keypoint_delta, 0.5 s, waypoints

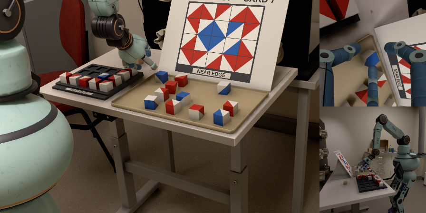R -94 512 1348, 33 71 62, 91 -42 -1, 45, tips 0 -30 147, 27 15 147, -27 15 147. Base. Camera 1312, -4 45 89, 100 9 0

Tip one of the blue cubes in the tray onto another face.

R528523489528475522518482496t500501500i500500500m500500500 B500500500
